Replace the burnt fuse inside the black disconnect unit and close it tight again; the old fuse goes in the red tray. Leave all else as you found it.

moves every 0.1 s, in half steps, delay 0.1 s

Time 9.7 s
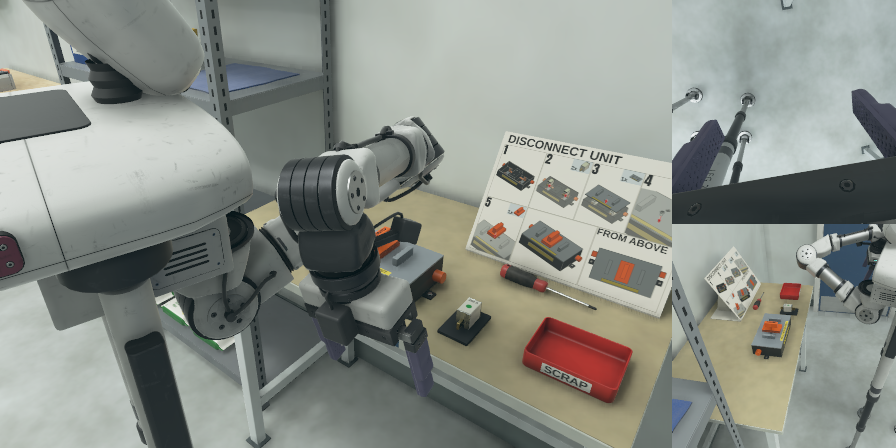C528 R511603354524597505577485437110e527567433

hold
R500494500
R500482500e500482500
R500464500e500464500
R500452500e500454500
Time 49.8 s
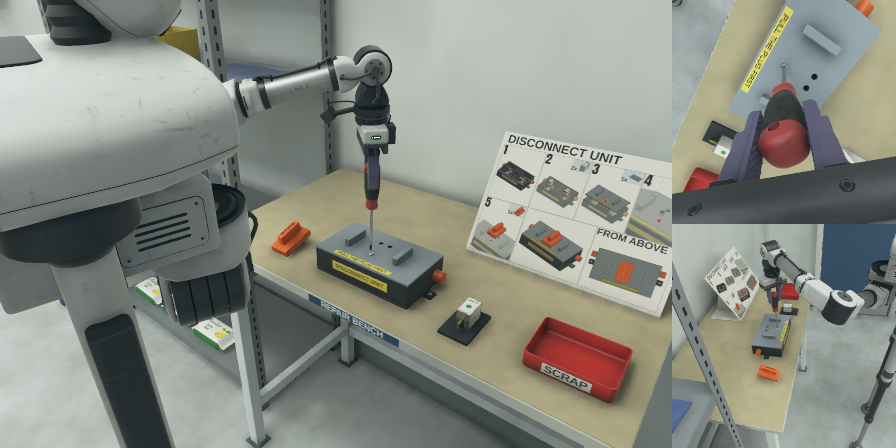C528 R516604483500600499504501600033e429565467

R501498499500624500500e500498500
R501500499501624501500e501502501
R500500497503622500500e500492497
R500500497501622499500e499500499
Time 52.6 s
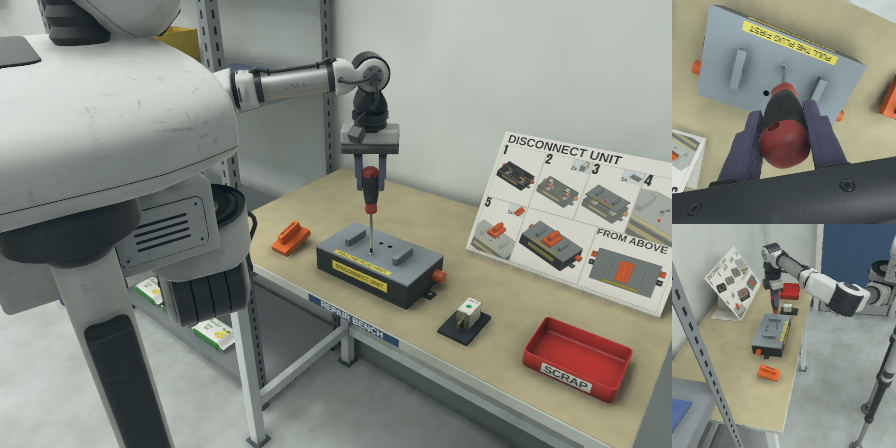C528 R515607482501600500400501502033e427557463

R500504497499376501500e501496499
R500506497499374501500
R500502497497382500500e503498500
R499492499497424500500e503510506
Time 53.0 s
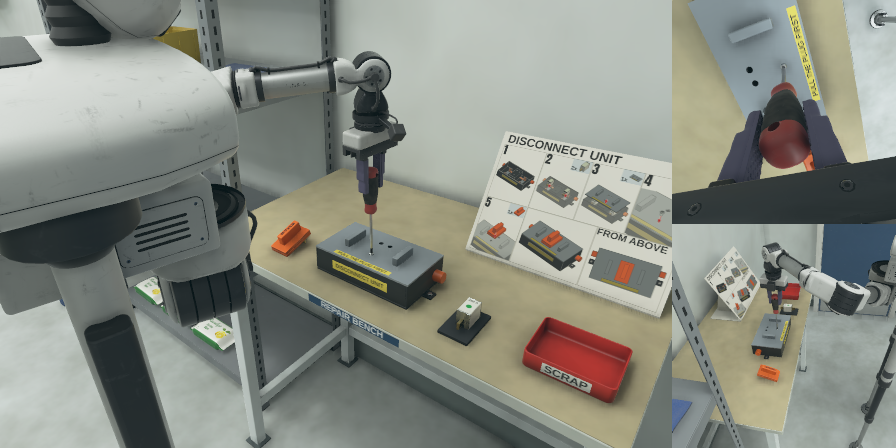C528 R515607482500600501436501423033e427556463

R500482500499480501500
R500482500499544501500
R500490500500594500500e505526512
R499498501500618500500e503522509
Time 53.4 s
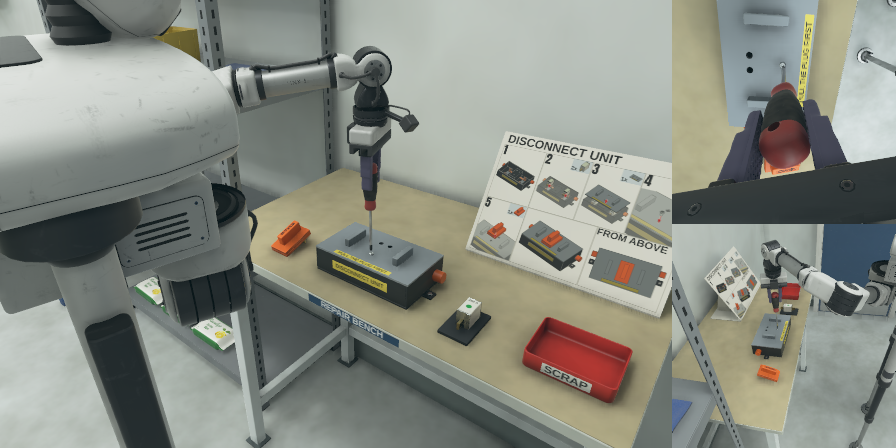C528 R515604482500600500443500418033e428560464

R497500503500622500500e503520509
R499500501500622500500
R501500501501622499500e504526510
R501502501501622499500e503510503
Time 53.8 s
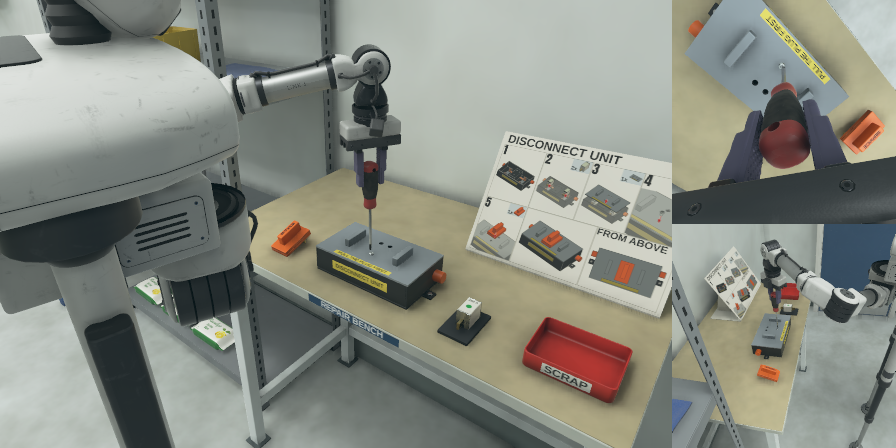C528 R515604482500600499402500481033e428564466

R501500501501624501500e500490497
R501498501501624501500e504500502
R501498501500622500500e503498500
R501500501500622500500e500500500
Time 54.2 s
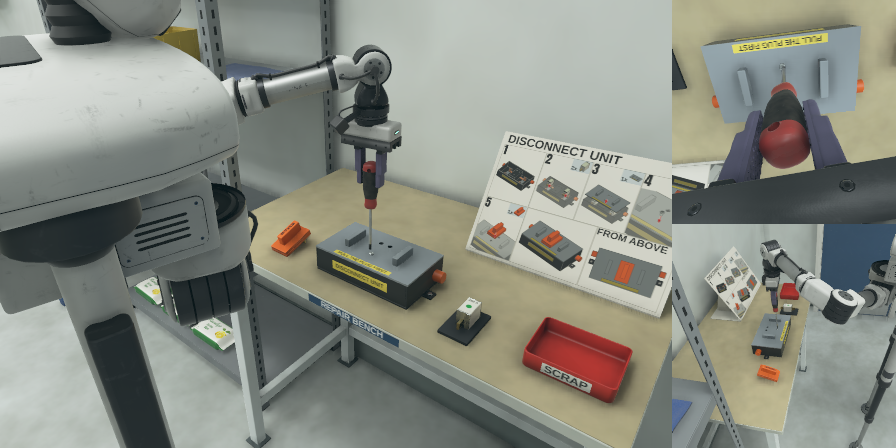C528 R515604482500600500432500574033e429565467

R500500500501622499500e500500500
R501500499501622499500e499496499
R501500499500622500500e503506503
R503498500500624500500e503498500
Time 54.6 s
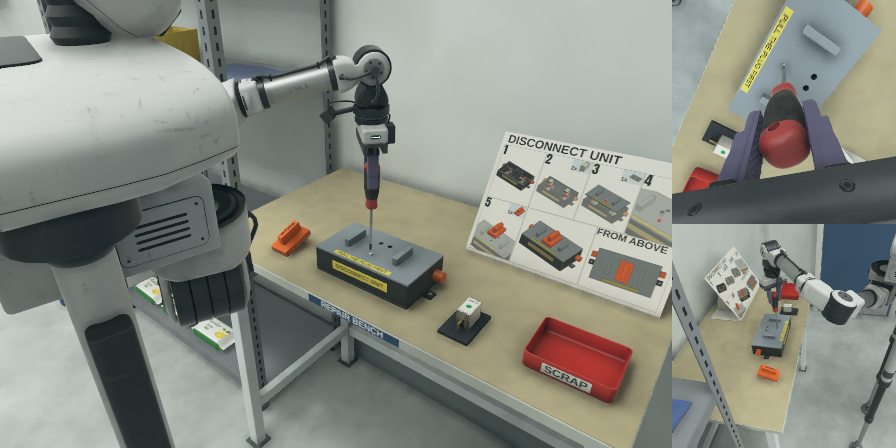C528 R515604483500600500503500600033e429565466

R501500499501624499500e500500500
R499500499501622499500e499498499
R500500497501622499500e499496499
R501500499500622500500e501502501
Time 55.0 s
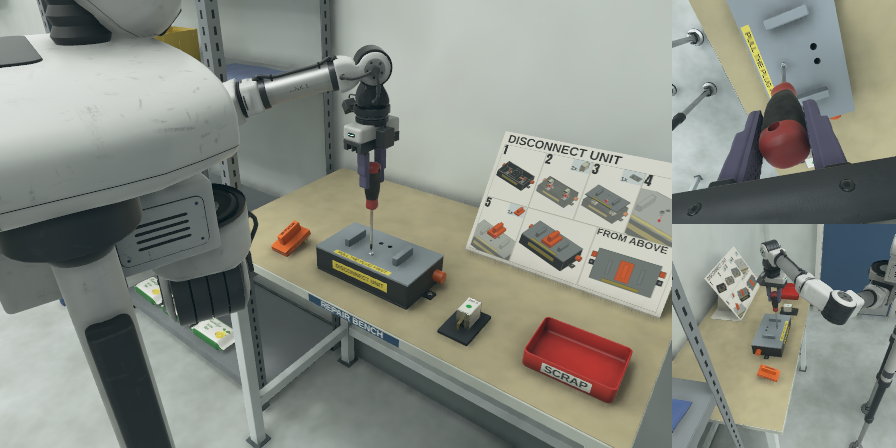C528 R516604482500600500580500559033e429565467

R501498499500624500500e501494499
R499500499501624499500e500504500
R499500499501614499500e499506501
R499500499500572500500
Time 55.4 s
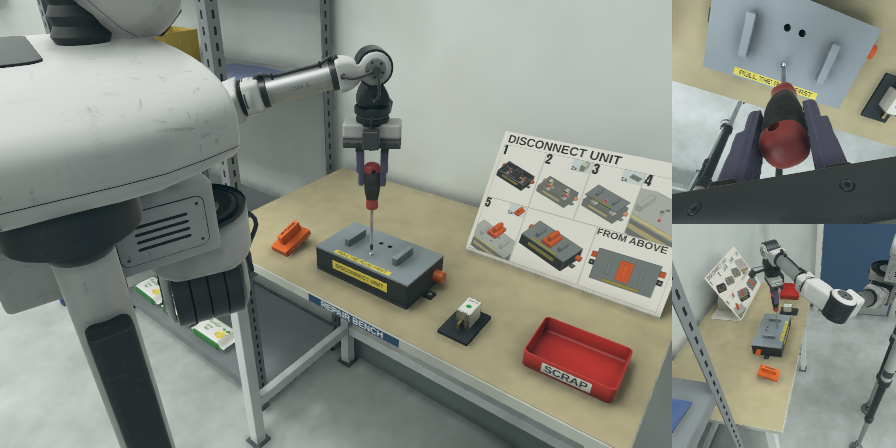C528 R516604482500600500593500464033e429565467

R500498500500528500500
R500500500
hold
R500502500e500494497
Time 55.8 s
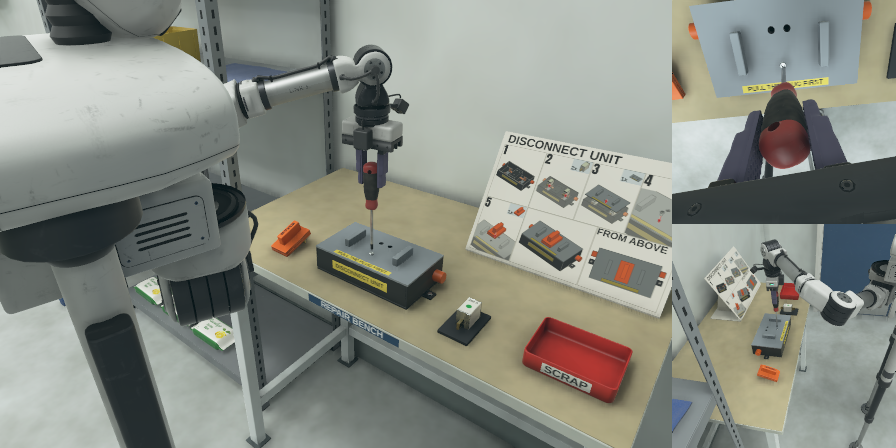C528 R516604482500600500583500444033e429566467

R500516500e496500498
R499526501500492500500
R499520501500450500500
R501508501500406500500e497476491
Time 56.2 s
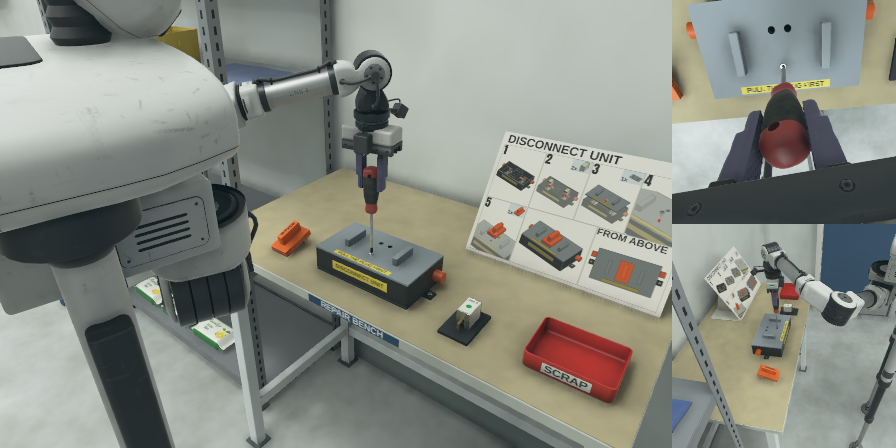C528 R515607482500600500586500449033e428566467

R501506501499382501500e499464487
R503506503499376501500e498462486
R500506503499376501500
R500506503499376501500e502488496
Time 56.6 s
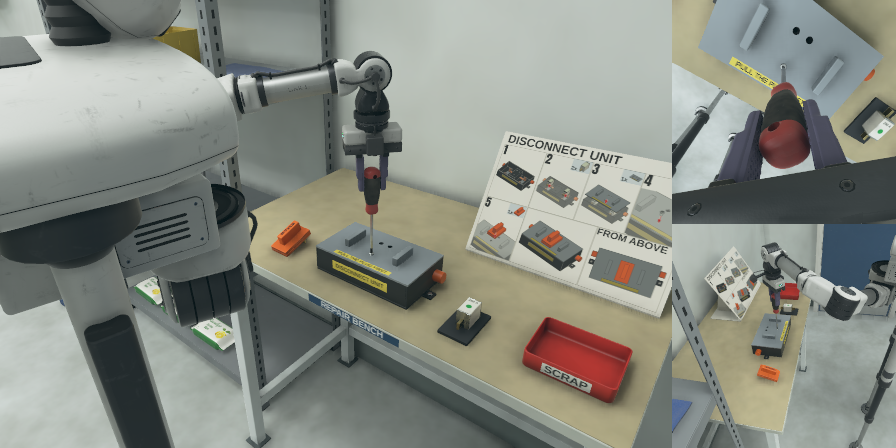C528 R516607482500600500595500530033e428558464

R500506503499376501500
R499506501500376503500e499496499
R499506501501376501500e499498499
R499506501499376501500e499506501
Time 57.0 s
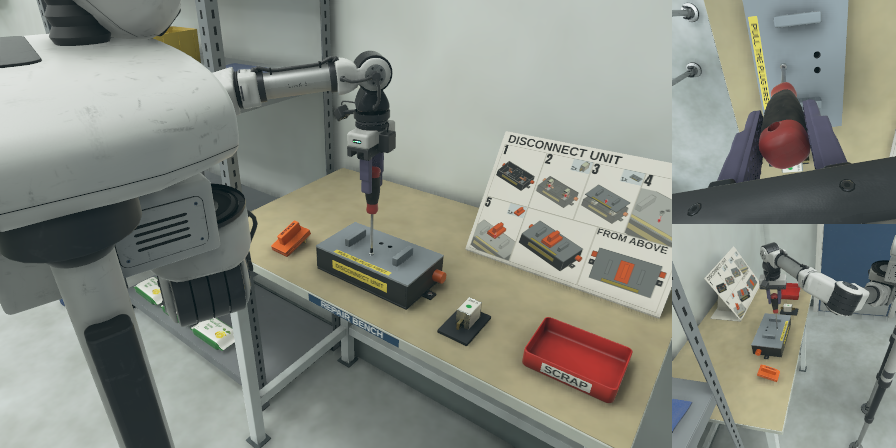C528 R516607482500600500536500593033e428557463

R499506501499374501500e500502500
R497506500499374501500e499504501
R497506500499376501500e499502501
R497506500499376501500
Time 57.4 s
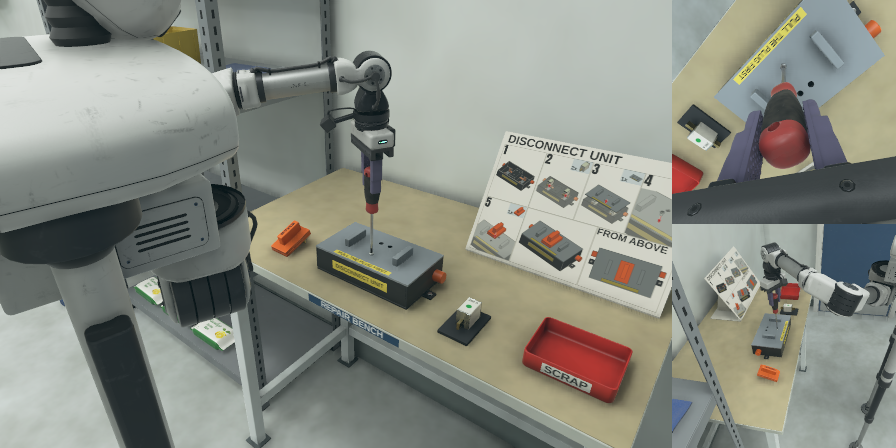C528 R515606482501600500459500591033e427558463

R497506500497376503500e503500500
R499506499497376503500e501504501
R499506499497376503500e504508504
R499506499499376501500e501502501
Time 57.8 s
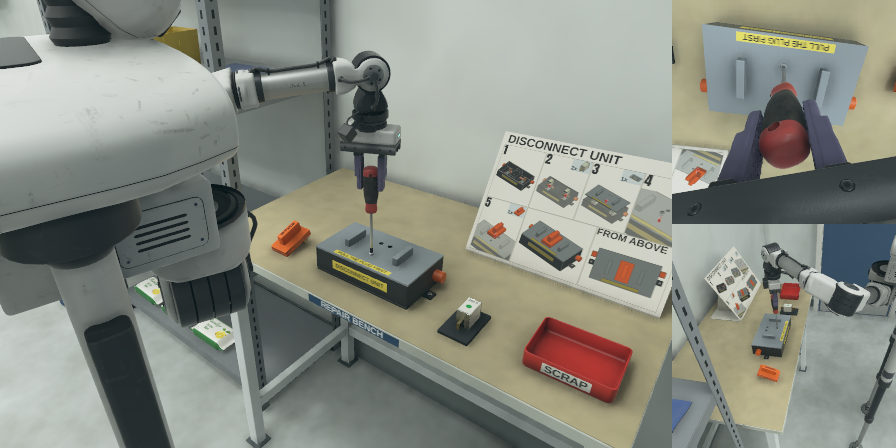C528 R515606482501600500403501525033e427557463

R499506499499376501500e500506503
R499506499499376501500
R501506499497376503500e501502501
R501504499499384501500
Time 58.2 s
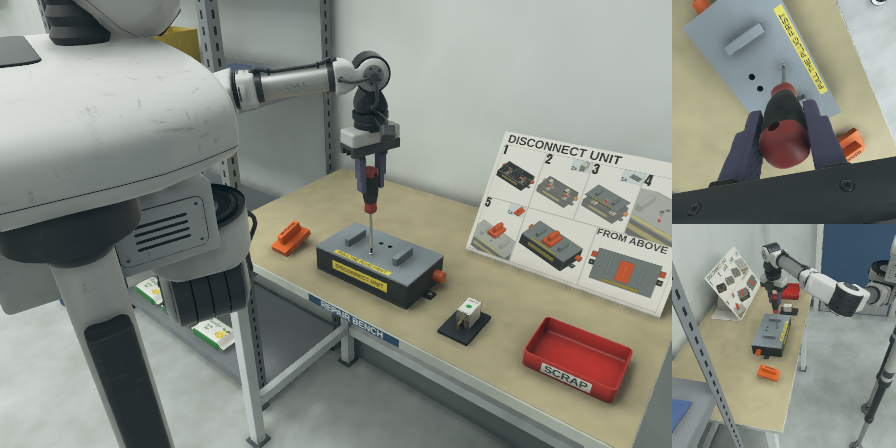C528 R515606482501600500427501431033e427557463

R501494499499426501500
R499484499499478501500
R499482499500544500500
R500490500500594500500
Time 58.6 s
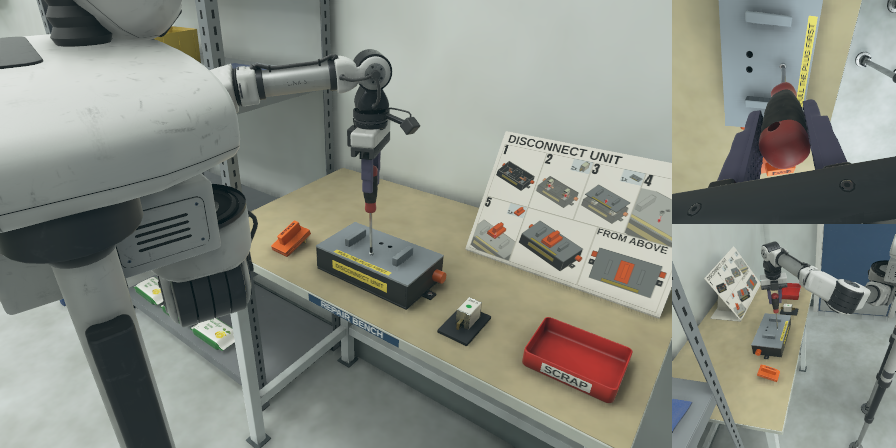C528 R515605482500600500462500407033e427555462

R500500503500618500500e501530513
R500500503500622500500e501518507
R499498501500622500500
R499500501500622500500e504534513
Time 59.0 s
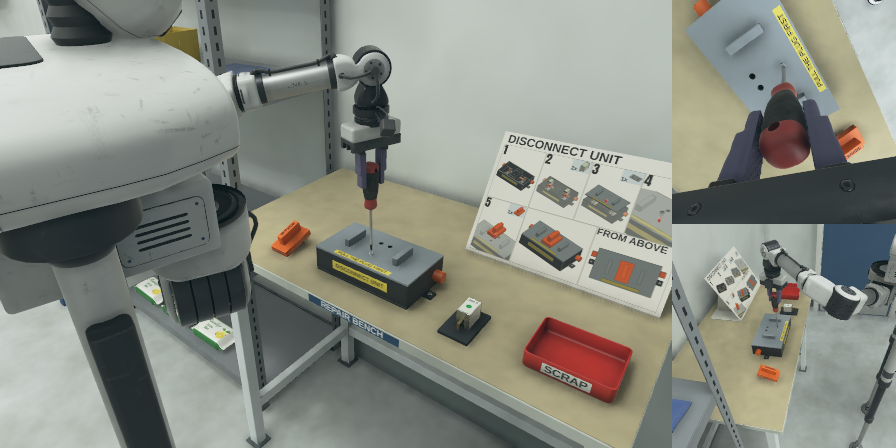C528 R515604482500600500408500460033e428561465

R500502503500622500500e501510504
R501500501503622500500e500498500
R501498499503622500500e503506503
R503498500500624500500e503498500
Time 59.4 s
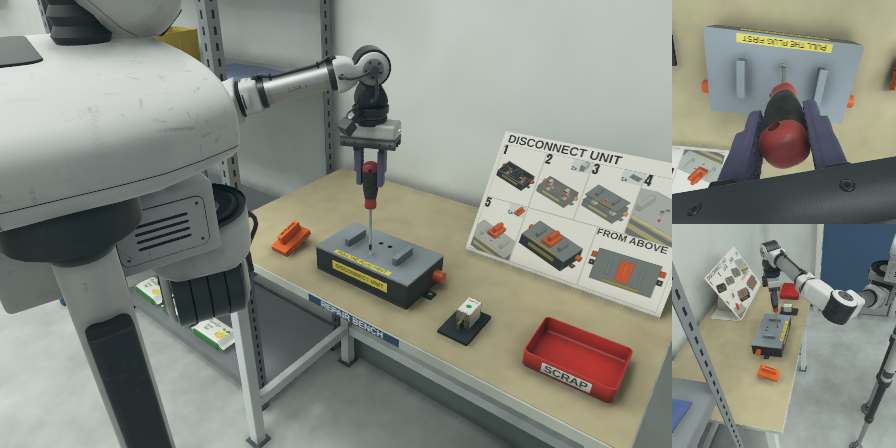C528 R515604483500600500417500556033e429565467

R501500501500624500500e501504501
R500500500500622500500e497494497
R501500499501622499500e500500500
R501498499501622499500e501494499
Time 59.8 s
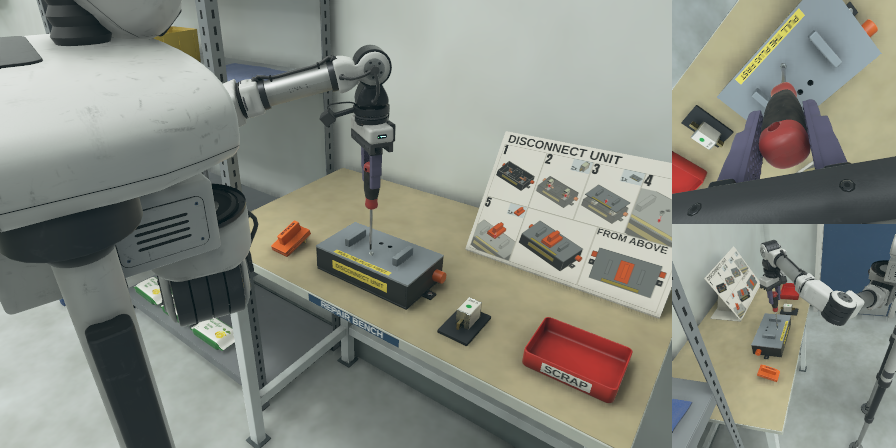C528 R515604483500600499493500600033e429565467

R501500499500622500500e501496499
R500500500501622501500e503508503
R500500500501624499500e500500500
R501500499501624499500e501502501
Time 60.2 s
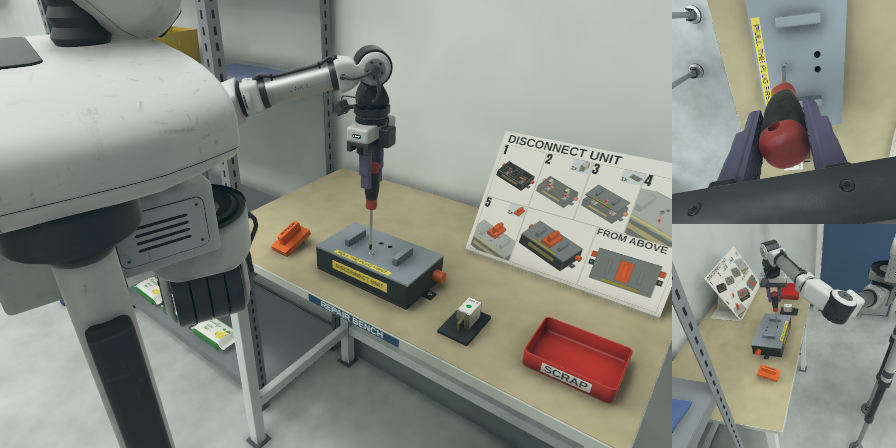C528 R516604482500600500573500568033e429565467

R499500499500622500500e499496499
R500500497500622500500e500500500
R499498499500622500500e499496499
R499502499501616499500e497494497
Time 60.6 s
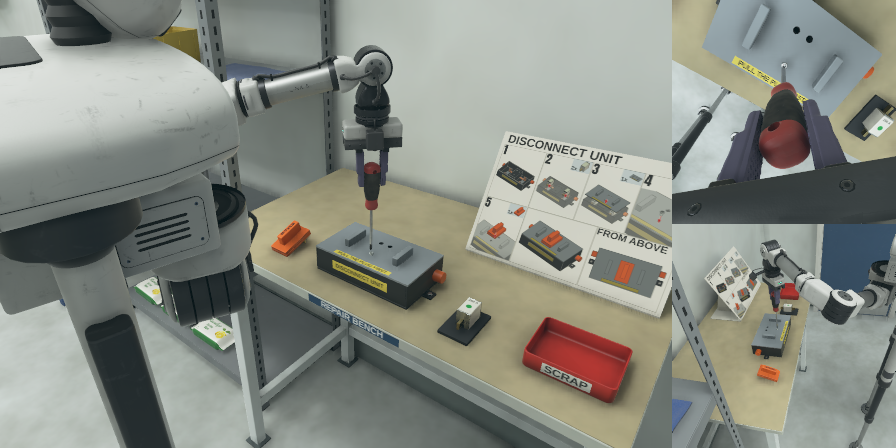C528 R515604482500600500600500496033e429565467

R500514500501574499500
R500526500500520500500
R501518501499454501500e497492497
R501508501499404501500e496472490
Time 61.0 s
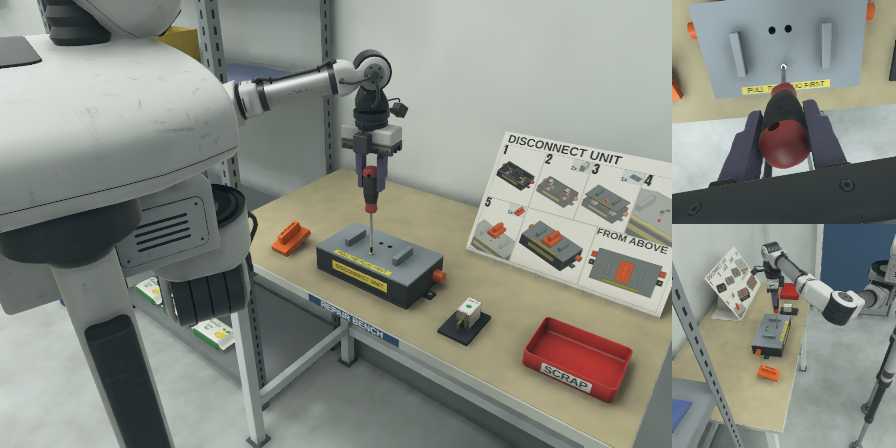C528 R515606482500600500584500446033e428565467

R501506501499380501500e497478491
R501506501499376501500
R500506503499376501500e498474489
R499506501500376500500
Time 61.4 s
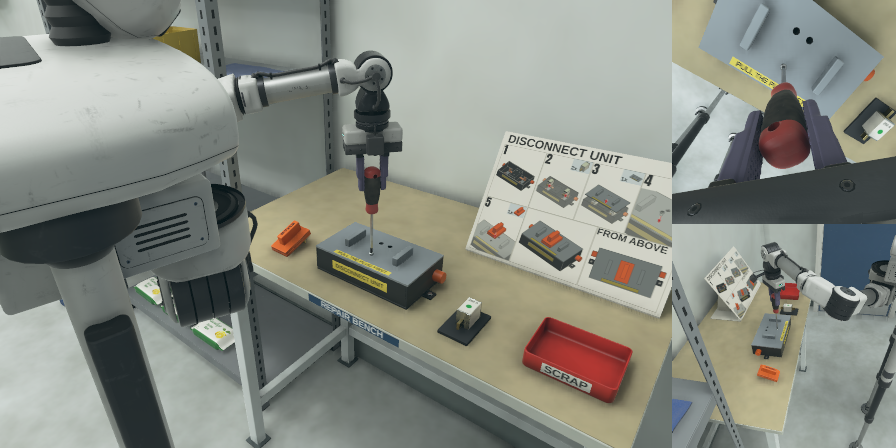C528 R516606482500600500595500530033e428559464

R499506501500374500500e497494497
R499506501499374501500
R500506503499376501500e503506503
R499506501499376501500
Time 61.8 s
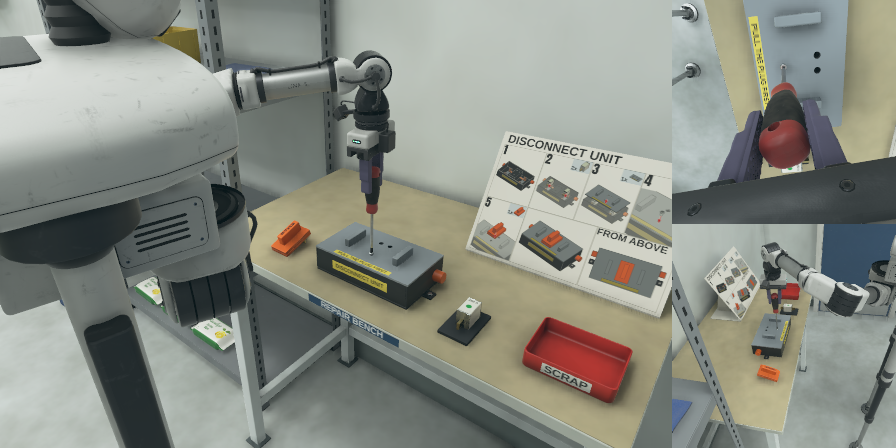C528 R515606482500600500535500594033e428557463

R499506501499374501500e499504501
R499506501499374501500
R497506500499376501500e500506503
R497506500499376501500
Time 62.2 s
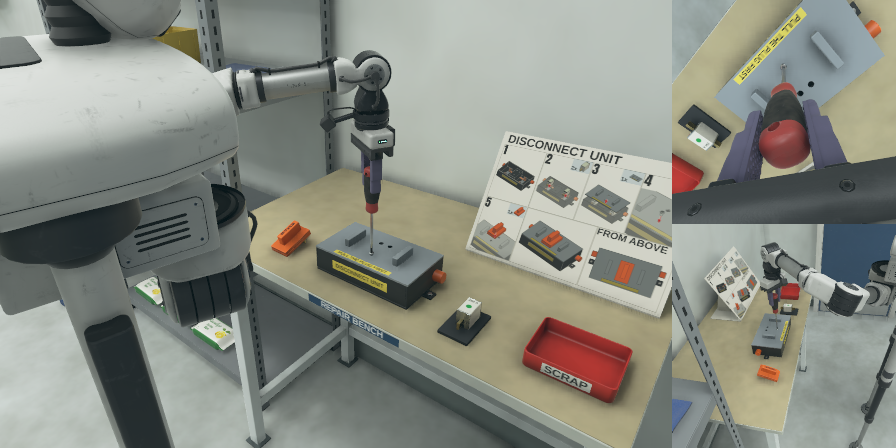C528 R515606483501600500459501591033e428557463

R497506500499374501500e499504501
R499506499499374501500
R499506499499376501500e503506503
R499506499499376501500
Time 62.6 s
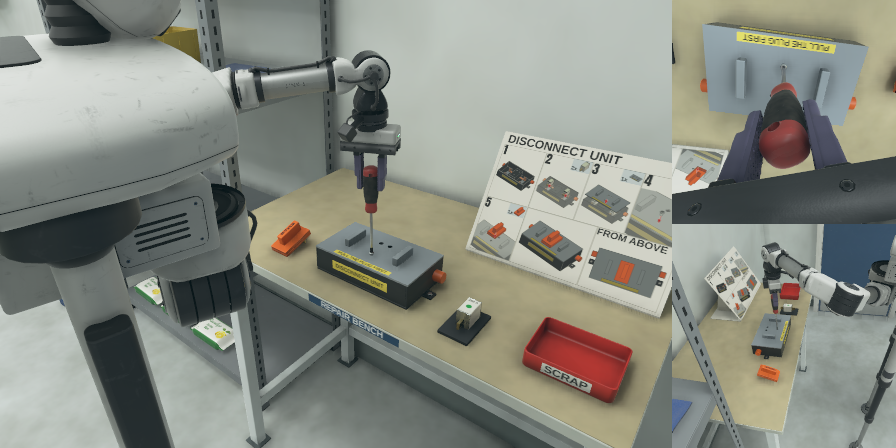C528 R515606482501600500401501514033e427557463

R500506500497374503500e503510506
R500506500497374503500
R500506500499376501500e502490496
R499506499499384501500e500502500
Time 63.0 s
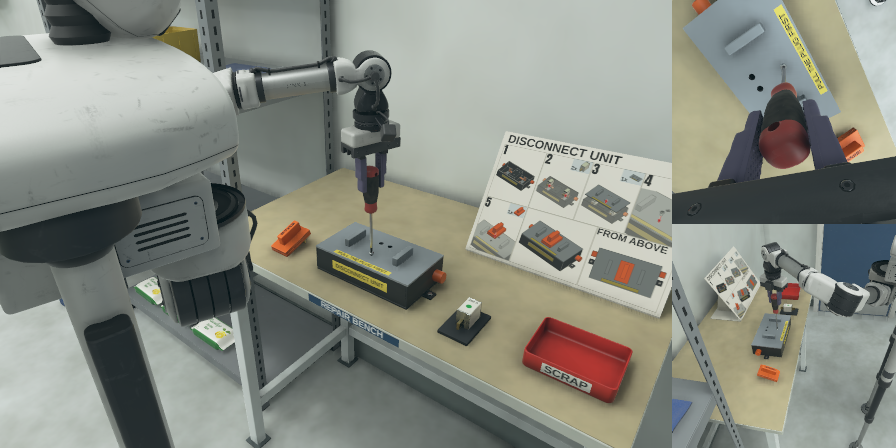C528 R515606482500600500428500431033e427556463

R499506499499424501500
R500506500499470501500
hold
hold
